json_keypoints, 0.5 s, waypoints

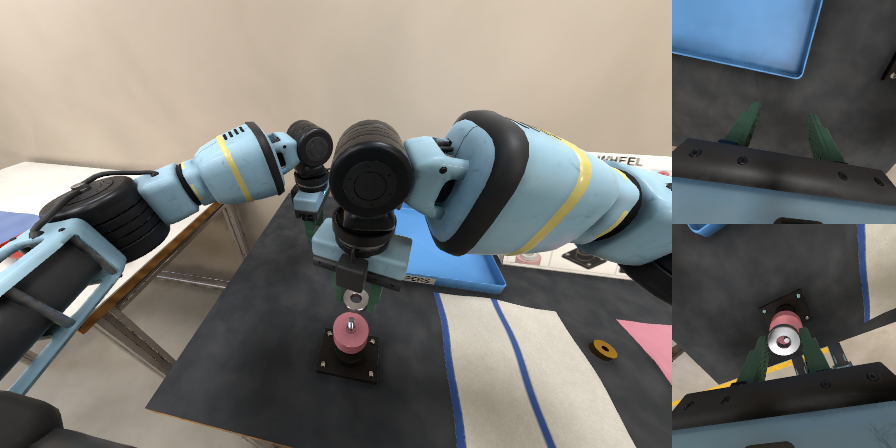R 397 21 1020, 0 0 -100, -20 -98 0, 39. L 599 138 967, 0 -1 -100, -100 2 0, 59. Base. Camera 200 16 1317, 77 14 -63, 18 -98 0
{"right": {"points": [397.0, 20.9, 1140.3, 402.4, 50.1, 1020.3, 390.8, -7.7, 1020.2]}, "left": {"points": [598.5, 138.8, 1087.1, 559.2, 138.6, 967.0, 638.1, 136.7, 967.1]}, "base": [0.0, 0.0, 0.000]}

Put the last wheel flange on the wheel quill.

{"right": {"points": [381.3, 23.7, 1103.1, 382.9, 33.7, 983.2, 379.0, 14.1, 983.1]}, "left": {"points": [598.4, 138.9, 1087.1, 559.1, 138.7, 967.1, 638.0, 136.8, 967.2]}, "base": [0.1, -0.1, 0.000]}
